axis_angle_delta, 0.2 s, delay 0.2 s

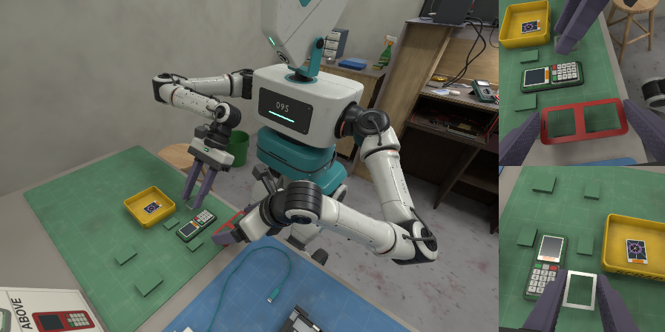R 483 -36 42, 58 4 -81, 8 -100 0, 40. L 455 112 41, 5 -64 -77, -100 -7 0, 113. Base. Camera 726 409 538, -58 -54 -61, -70 71 4

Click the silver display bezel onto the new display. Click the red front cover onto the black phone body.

right position: 5.0 5.2 -0.1; rotation: 0.49 -0.76 0.43 0.3; gripper: 0.1
left rotation: -0.88 0.13 -0.45 0.1; gripper: 10.3
base: 0.0 0.0 0.0
